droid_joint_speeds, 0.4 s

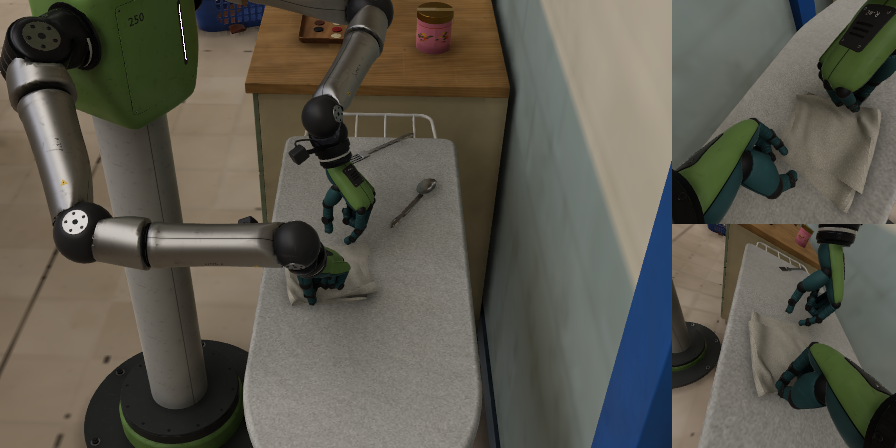R joints 57 33 -58 71 94 -82 -63, 565 -165 894, -11 -6 -99, -5 100 -5, 0, tips 10 43 124, 17 49 125, 7 45 62, -10 43 56, -22 42 51. L joints 80 22 -96 98 55 -71 89, 529 -18 917, -21 -16 -96, -97 -4 22, 14, tips 15 -26 124, 15 -67 125, 6 -44 75, -10 -40 66, -22 -39 59. Camera 1206 -1059 1924, -43 65 -62, 84 54 -1

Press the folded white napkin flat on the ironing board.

[0.00, 0.00, 0.00, 0.00, 0.00, 0.00, 0.00, 1.00, 0.000, 0.000, 0.000, 0.000, 0.000, 0.000, 0.000, 0.000, 0.000, 0.000, 0.000, 0.000, 0.000, 0.000, 0.000, -0.07, -0.01, -0.03, -0.04, -0.08, 0.05, 0.01, 0.85, 0.000, 0.000, 0.000, 0.000, 0.000, 0.000, 0.000, 0.000, 0.000, 0.000, 0.000, 0.000, 0.000, 0.000, 0.000]
